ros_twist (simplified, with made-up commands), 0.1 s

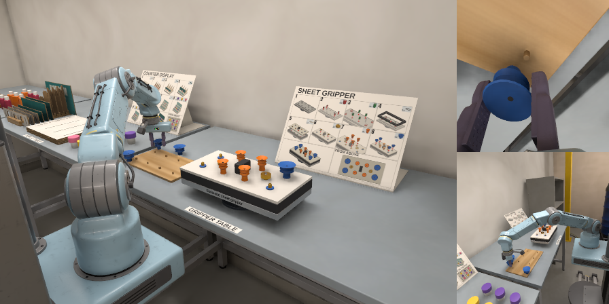R 551 479 896, 0 0 -100, -65 76 0, 36. Base. Camera -243 -644 1370, 69 62 -37, 66 -75 -4

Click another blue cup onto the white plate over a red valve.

twist: {linear: {x: -0.024, y: -0.205, z: 0.079}, angular: {x: 0.00, y: 0.00, z: 0.00}}
gripper: {position: 0.033}
cmd_vel: {linear: {x: 0.000, y: 0.000}, angular: {z: 0.00}}
